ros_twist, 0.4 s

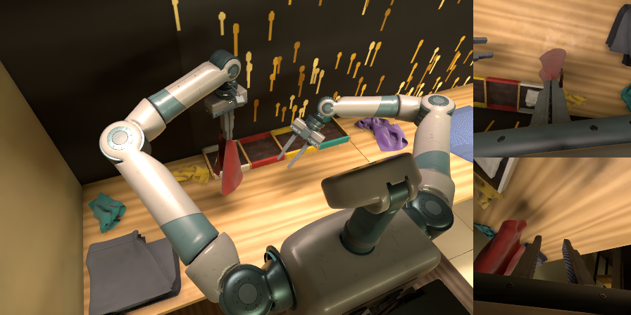R 540 -137 232, -10 62 -77, -82 -49 -29, 40. L 577 85 418, 0 0 -100, -26 97 0, 2. Base. Camera -118 326 1097, 63 -25 -73, -37 -93 -1

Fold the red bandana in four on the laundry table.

right_twist: {linear: {x: -0.005, y: 0.058, z: 0.003}, angular: {x: 0.36, y: 0.34, z: -0.27}}
right_gripper: {position: 0.040}
left_twist: {linear: {x: -0.001, y: -0.008, z: 0.000}, angular: {x: 0.01, y: 0.00, z: -0.59}}
left_gripper: {position: 0.000}
cmd_vel: {linear: {x: 0.000, y: 0.000}, angular: {z: 0.000}}
